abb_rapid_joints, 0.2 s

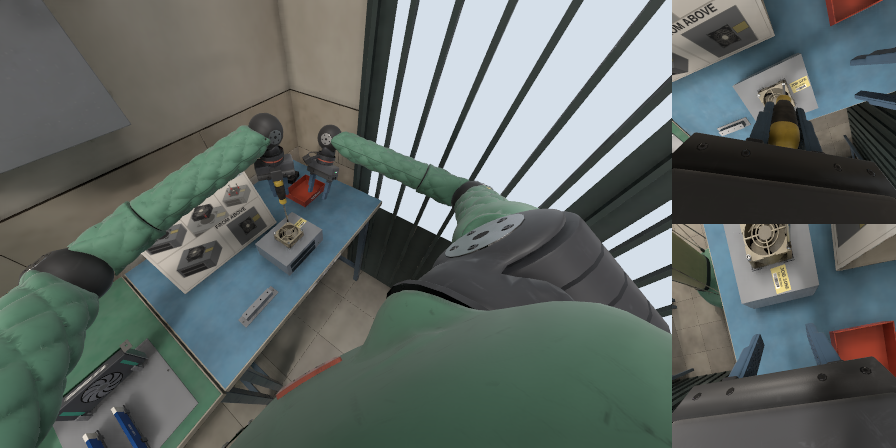R joints 27 56 -28 104 85 -94 -76, 684 -402 163, -12 41 -91, 96 28 0, 60. L joints 68 3 -75 92 68 -104 63, 679 -255 256, 0 1 -100, -35 -94 -1, 29. Torso joints 869. Base. Head -38 50. Camera 125 -55 763, 50 -39 -77, -62 -79 0
T_ROB_R: MoveAbsJ [26.8,55.7,-27.6,104.0,85.4,-94.3,-76.0], vmax, fine, tool0;
T_ROB_R: g_MoveTo 59.7;
T_ROB_L: MoveAbsJ [68.5,2.6,-75.1,91.6,67.8,-103.7,63.1], vmax, fine, tool0;
T_ROB_L: g_MoveTo 28.8;
Set_torso [869.0];
Set_base [0.0,0.0,0.0];
Set_head [-38.0,49.9];

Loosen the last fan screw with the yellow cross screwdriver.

T_ROB_L: MoveAbsJ [66.2,2.3,-72.8,92.0,65.4,-105.1,81.2], vmax, fine, tool0;
T_ROB_L: g_MoveTo 0.0;
Set_base [0.0,-0.1,0.0];
